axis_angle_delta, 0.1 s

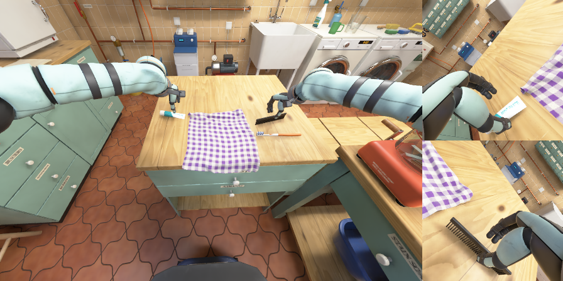R 676 -294 869, 0 0 -100, 97 25 0, 29, tips 13 18 105, 18 59 105, 4 60 105. L 702 109 901, 7 -1 -100, -99 10 -7, 47, tips 12 -9 104, 18 -69 105, 4 -69 106. Base. Head -3 34. Camera 220 -5 1245, 64 -4 -76, -5 -100 1

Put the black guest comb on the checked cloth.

right position: 0.0 0.0 -0.7; thumb: 0.0 -0.1 0.0; index: 0.0 0.0 0.0; middle: 0.0 0.0 0.0
left position: 0.0 0.0 0.0; gripper: 4.7; thumb: 0.0 0.0 0.0; index: 0.0 0.1 0.0; middle: 0.0 0.1 0.0
base: 0.0 0.0 0.0
head: 0.0 0.1
